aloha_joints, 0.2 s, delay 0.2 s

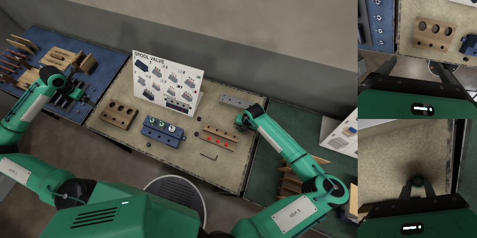R joints 83 49 -96 94 -96 79 -129, 614 -295 13, 0 0 -100, -10 -100 0, 33. L joints 91 89 -74 112 97 -106 19, 435 519 232, 0 0 -100, -10 -100 0, 110. Torso joints 593. Base. Camera 209 -113 942, 36 18 -92, 31 -95 -7
[1.594, 1.545, -1.295, 1.960, 1.688, -1.842, 0.332, 1.00, 1.441, 0.862, -1.670, 1.643, -1.671, 1.378, -2.247, 0.30, 0.593, 0.000, 0.000, 0.000]

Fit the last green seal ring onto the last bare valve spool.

[1.594, 1.545, -1.295, 1.961, 1.688, -1.842, 0.332, 1.00, 1.445, 0.863, -1.668, 1.645, -1.669, 1.383, -2.247, 0.00, 0.593, 0.000, 0.000, 0.000]
